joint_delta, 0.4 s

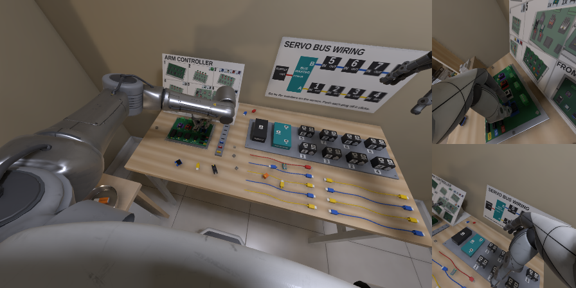R joints 55 94 -43 98 -71 58 -166, 584 -367 389, -5 29 -96, 99 17 0, 104, tips 9 -10 133, 25 112 135, 6 113 135, -11 113 131. L joints 67 38 -85 95 64 -109 165, 629 217 48, 0 2 -100, 5 -100 -2, 4, tips 16 -34 134, 18 -61 135, 7 -49 68, -11 -47 60. Torso joints 760. Base. Head 14 54. Camera 127 16 648, 56 15 -82, 25 -97 0

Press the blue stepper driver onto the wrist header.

Rm500500500 L499500498499496502500496t501487497i502511496m500500500r500501500 B500500500 E500500
